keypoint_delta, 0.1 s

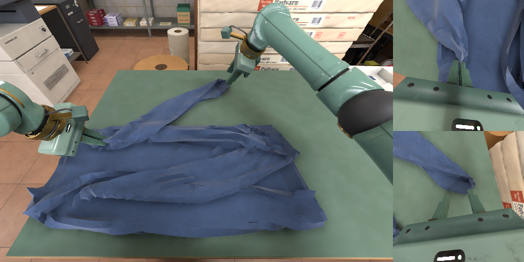R 122 316 526, -28 89 37, 16 -34 93, 44. L -265 356 264, 27 89 36, -6 39 -92, 4. Base. Head 0 50. Camera 1217, 0 77 64, 100 0 0

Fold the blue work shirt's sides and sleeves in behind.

R496506506495496511516499506 L500500500501498504500501496 B500500500
